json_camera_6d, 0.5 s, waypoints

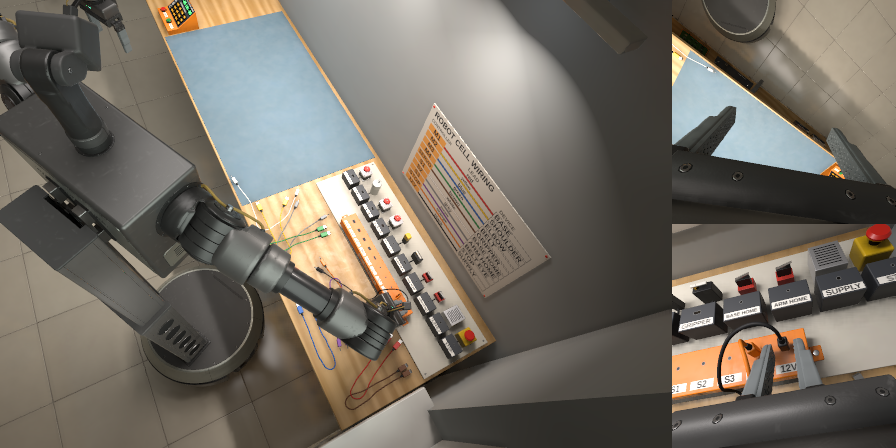R 218 280 1329, 56 5 83, 45 82 -35, 24. L -639 -533 1136, -11 44 89, -80 -57 18, 110. Base. Camera 1360, 11 -44 -89
{"right": {"position": [0.218, 0.280, 1.329], "rotation": [0.697, -0.571, -0.435, 0.453, 0.820, -0.351], "gripper": 0.024}, "left": {"position": [-0.639, -0.533, 1.136], "rotation": [-0.584, 0.695, -0.419, -0.803, -0.568, 0.179], "gripper": 0.110}, "base": [0.000, 0.000, 0.000]}

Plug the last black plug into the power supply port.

{"right": {"position": [0.157, 0.274, 1.262], "rotation": [0.774, -0.441, -0.455, 0.348, 0.896, -0.276], "gripper": 0.040}, "left": {"position": [-0.639, -0.533, 1.136], "rotation": [-0.584, 0.695, -0.419, -0.804, -0.567, 0.179], "gripper": 0.110}, "base": [0.000, 0.000, 0.000]}
